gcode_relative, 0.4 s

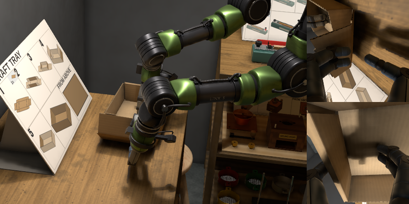R 530 -17 841, 9 -3 -100, 10 99 -3, 79, tips 0 -49 146, 12 45 145, -12 48 146. L 534 277 880, 28 -68 -68, 8 72 -69, 24, tips 0 21 128, 12 -21 129, -12 -20 130. Camera 404 1418 1642, 6 -87 -48, -99 -10 6

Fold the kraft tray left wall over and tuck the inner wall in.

T1 G91 G1 X0.0 Y0.0 Z0.0 A0.0 B0.0 C0.0 S92.1
T2 G91 G1 X-7.6 Y-59.9 Z11.2 A0.0 B0.0 C0.0 S26.2
T2 M100 (thumb) 0.0 6.8 3.3
T2 M100 (index) 0.0 -5.1 3.4
T2 M100 (middle) 0.0 -5.0 2.5
